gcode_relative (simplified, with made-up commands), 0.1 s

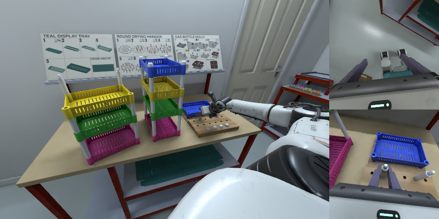R 389 -784 69, 58 -41 -71, -58 -82 0, 24. L 281 117 232, 0 0 -100, 0 -100 0, 128. Base. Head -51 30. Camera 127 -70 529, 55 -67 -50, -77 -63 0

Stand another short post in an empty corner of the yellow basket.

T1 G91 G1 X0.0 Y0.0 Z0.0 A0.0 B0.0 C0.0 S0.4
